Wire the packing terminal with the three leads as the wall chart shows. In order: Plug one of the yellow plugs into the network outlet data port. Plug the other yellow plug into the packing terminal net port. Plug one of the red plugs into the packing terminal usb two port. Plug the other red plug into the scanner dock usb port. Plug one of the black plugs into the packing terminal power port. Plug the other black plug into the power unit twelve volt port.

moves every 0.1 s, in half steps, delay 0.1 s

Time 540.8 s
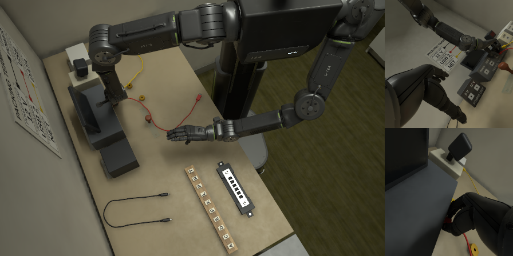C565 R415788419495600491463506593011t509525604i519547605m506550604r491536547l482535543e438670399 L489763364428567483569572491081t513510603i518411604m503410605r489410602l476412586e601714375

hold
hold
R494498494
R494498494499502503500
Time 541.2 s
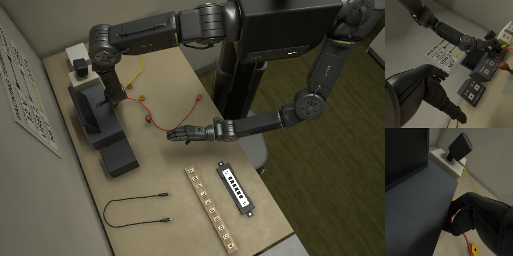C565 R415788419495600491463506593011t509525604i519547605m506550604r491536547l482535543e438670399 L489763364428567483569572491081t513510603i518411604m503410605r489410602l476412586e601714375

R496498493499504503500t511524491
hold
R499498494500506500500
hold
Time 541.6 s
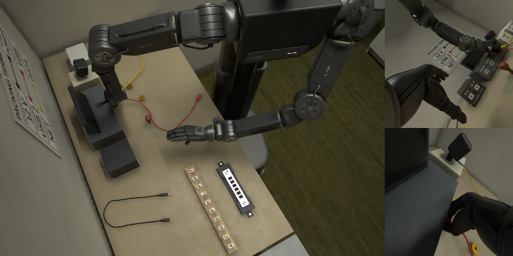C565 R415787418495600492465506593011t511525605i519548605m506550604r491536547l482535543e438670398 L489763364428567483569572491081t513510603i518411604m503410605r489410602l476412586e601715375

R496498493500504500500e502502487
hold
R493498492498502501500
R493498492e501502486
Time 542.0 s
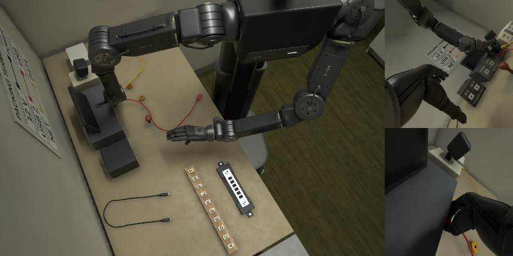C565 R415787418495600492466506594011t511525605i519548605m506550604r491536547l482535543e438670397 L489763364428567483569572491081t513510603i518411604m503410605r489410602l476412586e601714375

hold
hold
Rt510523491m498489495
hold
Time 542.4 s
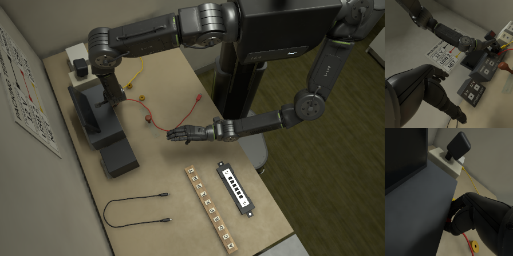C565 R415787418495600492467506594011t511525605i519548605m506550604r491536547l482535543e438670396 L489763364428567483569572491081t513510603i518411604m503410605r489410602l476412586e601715375

hold
R494498494t511523491m500490495
hold
R497498495
R498498497
R499498498
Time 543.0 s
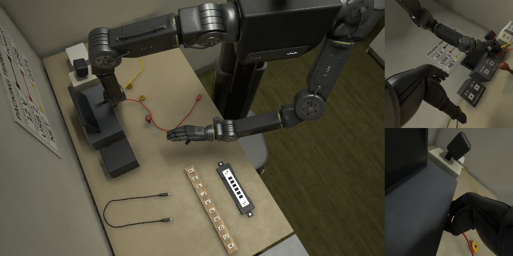C565 R415787418495599491467506594011t511525605i519548605m505550604r491536547l482535543e438670396 L489763364428567483569572491081t513510603i518411604m503410605r489410602l476412586e601715375

R502498499
R505498501500498500500
R507498503
R507498503
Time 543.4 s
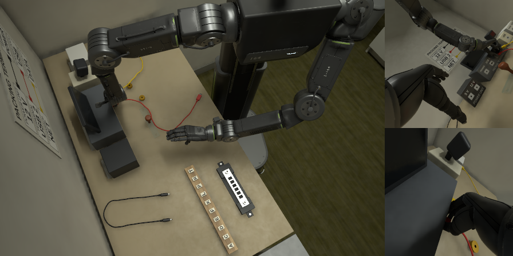C565 R415787418495599491466506594011t513525605i520548605m505550604r491536547l482535543e438669395 L489763364428567483569572491081t513510603i518411604m503410605r489410602l476412586e601715375

R508498505
hold
Rt507523491m499491496
hold
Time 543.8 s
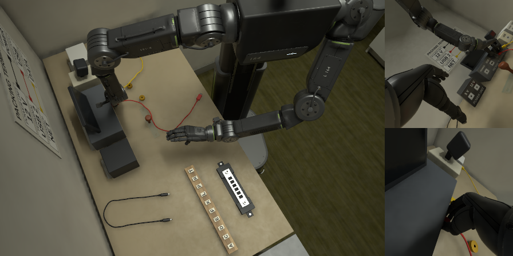C565 R416787418495599491466506594011t515525605i520548605m505549604r491536547l482535543e438669395 L489763364428567483569572491081t513510603i518411604m503410605r489410602l476412586e601715375

hold
Rt503512497i499493498m500496499
Rt500501500i500500501m501500500
Rt500499500i500501500m501501500
Rt500499499i500502499m500502499
Rt500499499i500502499m500502499
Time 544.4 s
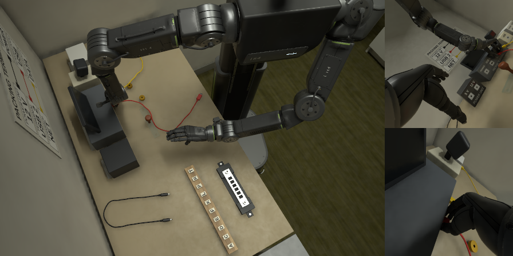C565 R416787418495600492466506594016t514522605i520550605m505551604r491536547l482535543e438669396 L489763364428567483569572491081t513510603i518411604m503410605r489410602l476412586e601715375

Rt500498500i500503500m500503500
Rt500494500i500510500m500509501r500500502l500500502
Rt499492500i500513500m500512501r500499503l500499502
Rt499494500r500498506l500498505
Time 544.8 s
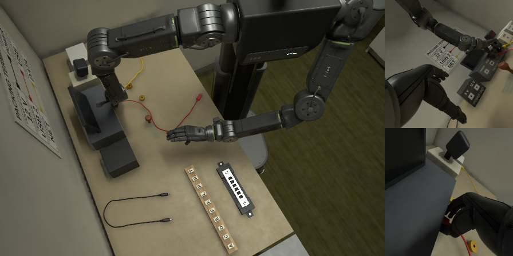C565 R416787419495600492466506594030t514517605i520559605m505559605r492535549l482534544e438669396 L489763364428567483569572491081t513510603i518411604m503410605r489410602l476412586e601715375

Rt499498500l500499503
Rr500500503
Rr500500502l500500501
Rr500500502l500500501
Rm501500501l500500501
Rl501500502
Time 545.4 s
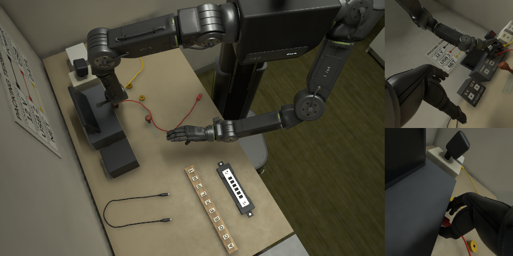C565 R416787418495600491466506594037t513514605i520564605m505564605r492534555l482533548e438669396 L489763364428567483569572491081t513510603i518411604m503410605r489410602l476412586e601715375

Rr500500501
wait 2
R505490504501500502500
R510478505502502503500
R515464510503504505500
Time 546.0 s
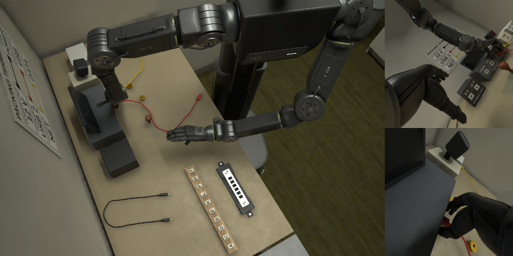C565 R416786419494600492466506594037t513514605i520564605m506564606r492534556l482533550e438668395 L489763364428567483569572491081t513510603i518411604m503410605r489410602l476412586e601715375

R523454512503506505500
R534452517505510504500
R545454520505516504500
R558458523504524502500
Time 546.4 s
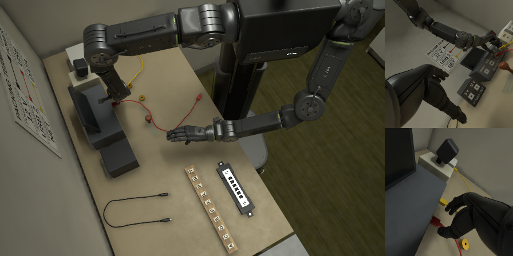C565 R421779421491599494470503595037t513514605i520564605m506564606r492534556l482533550e437662393 L489763364428567483569572491081t513510603i518411604m503410605r489410602l476412586e601715375

R572464527504530502500
R579470527504536500500
R580478524504538500500
R578488521503540501500
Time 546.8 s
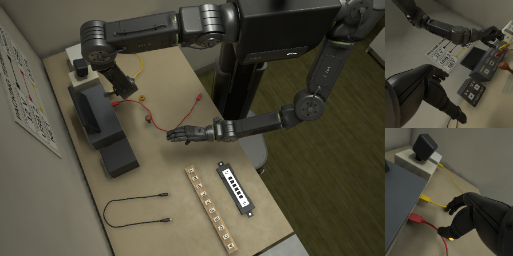C565 R432775424489599498487501599037t513514605i520564605m506564606r492534556l482533550e437658392 L489763364428567483569572491081t513510603i518411604m503410605r489410602l476412586e601715375

R578494516502540499500
R575498513500542500500
R576498510500542500500
R577500507500544500500
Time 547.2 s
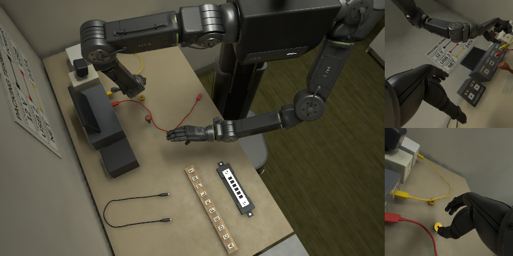C565 R443774427489599501509500600037t513514605i520564605m506564606r492534556l482533550e437659392 L489763364428567483569572491081t513510603i518411604m503410605r489410602l476412586e601715375

R578500505499546498500
R577500500499546498500
R576500498501546497500
R577500496502546499500
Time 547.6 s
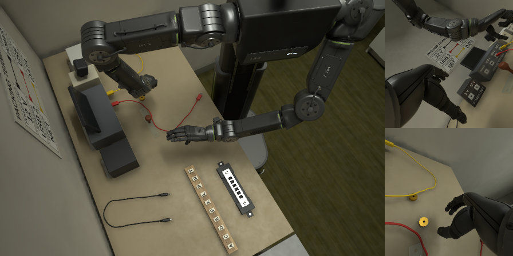C565 R455774427490599503533500594037t513514605i520564605m506564606r492534556l482533550e437660392 L489763364428567483569572491081t513510603i518411604m503410605r489410602l476412586e601715375

R577500496500546500500
R578500497500546500500
R578500497499544498500
R578502497499544498500
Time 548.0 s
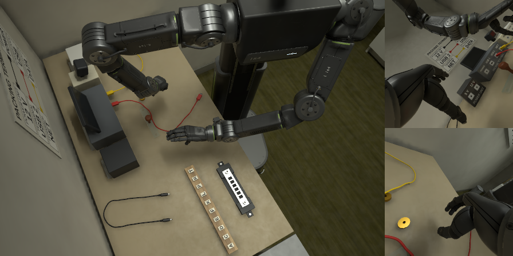C565 R466774426491599506555500583037t513514605i520564605m506564606r492534556l482533550e437662393 L489763364428567483569572491081t513510603i518411604m503410605r489410602l476412586e601715375

R579502495499544498500
R578504493500542500500
R580506489500542500500
R581510486500542500500
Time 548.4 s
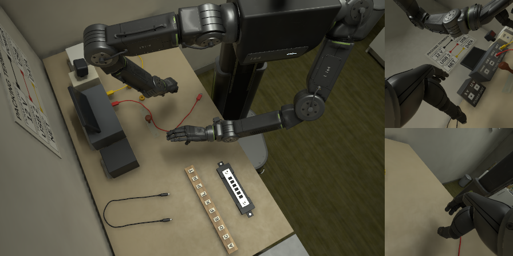C565 R480775424493599508575500566037t513514605i520564605m506564606r492534556l482533550e438665394 L489763364428567483569572491081t513510603i518411604m503410605r489410602l476412586e601715375

R580510485499542498500
R577510484499538498500
R571510485499536498500
R559508490500530500500
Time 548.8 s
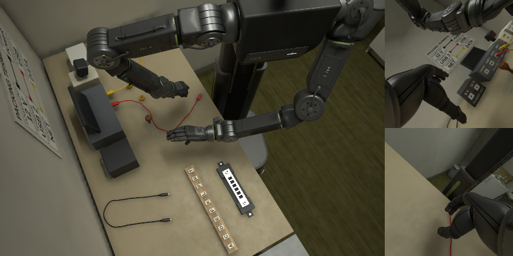C565 R491777422495599509587500550037t513514605i520564605m506564606r492534556l482533550e438670395 L489763364428567483569572491081t513510603i518411604m503410605r489410602l476412586e601715375

R547506493500524500500
R531502498
hold
R510500501
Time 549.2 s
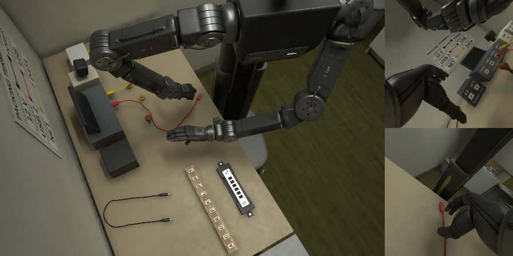C565 R495778421496599510590500543037t513514605i520564605m506564606r492534556l482533550e439672396 L489763364428567483569572491081t513510603i518411604m503410605r489410602l476412586e601715375

hold
hold
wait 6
R505502504500506500500
R509504506500510500500
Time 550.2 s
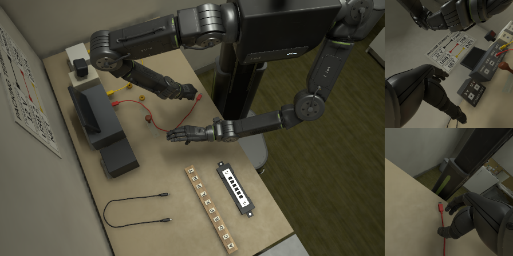C565 R496778421496599510591500542037t513514605i520564605m506564606r492534556l482533550e439673396 L489763364428567483569572491081t513510603i518411604m503410605r489410602l476412586e601715375

R512504509500518500500
R515506510500526500500
R519506512500534500500
R523508514500538500500
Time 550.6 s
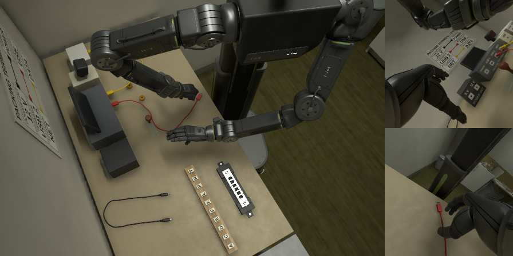C565 R498779422497599510596500528037t513514605i520564605m506564606r492534556l482533550e439674398 L489763364428567483569572491081t513510603i518411604m503410605r489410602l476412586e601715375

R526506519500542500500
R529506520500542500500
R527506521501544502500
R525506518501544502500
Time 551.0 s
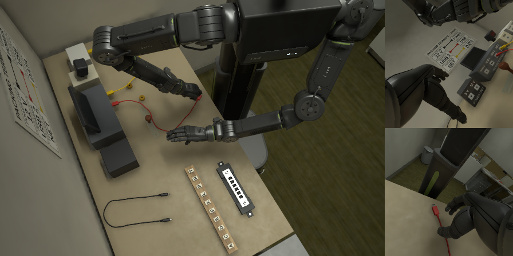C565 R502780424500599511600499509037t513514605i520564605m506564606r492534556l482533550e439676407 L489763364428567483569572491081t513510603i518411604m503410605r489410602l476412586e601715375

R522508517501542502500
R521508515500542500500
R521510515500540500500
R521512515500538500500
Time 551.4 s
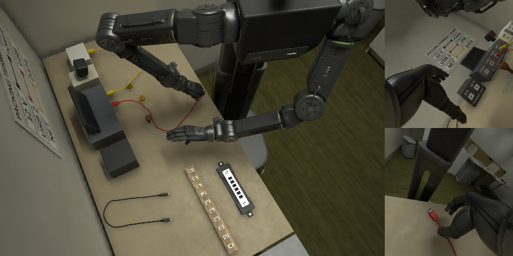C565 R506782427503599512599499483037t513514605i520564605m506564606r492534556l482533550e441677421 L489763364428567483569572491081t513510603i518411604m503410605r489410602l476412586e601715375

R520514514501536502500
R520516514500534500500
R520520514498532501500
R519526512498530501500
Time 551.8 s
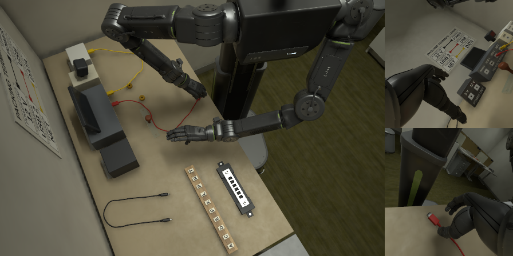C565 R508784429505599512595499468037t513514605i520564605m506564606r492534556l482533550e445679431 L489763364428567483569572491081t513510603i518411604m503410605r489410602l476412586e601715375

R517536509500528500500
R516546507500524500500e524540516
R510548505
R507546503
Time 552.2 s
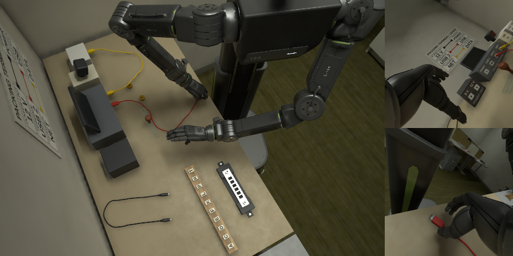C565 R511792430506599511589499455037t513514605i520564605m506564606r492534556l482533550e449684436 L489763364428567483569572491081t513510603i518411604m503410605r489410602l476412586e601715375

R503536501
R502528499
hold
R501508502
